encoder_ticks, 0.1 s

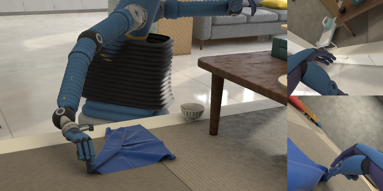R joints 64 90 -97 32 70 33 66, 390 -1317 26, 43 -37 -82, 63 -53 57, 9, tips 16 24 145, 15 62 142, 6 33 79, -9 31 71. L joints 121 22 -58 114 63 -116 76, 703 -28 426, 0 0 -100, -100 0 0, 116, tips 15 27 139, 23 -111 142, 6 -111 142, -10 -112 137. Torso joints 10. Camera 992 -2520 749, -31 90 -32, 94 33 2
2775,3075,942,2413,2846,2425,2796,9,16,24,145,15,62,142,6,33,79,-9,31,71,3423,2294,1383,3340,2760,733,2914,116,15,27,139,23,-111,142,6,-111,142,-10,-112,137,10

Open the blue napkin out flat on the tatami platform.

2777,3083,945,2424,2846,2422,2789,21,12,9,143,15,62,142,6,34,80,-9,31,70,3424,2293,1384,3339,2760,732,2914,116,15,27,139,23,-111,142,6,-111,142,-10,-112,137,9
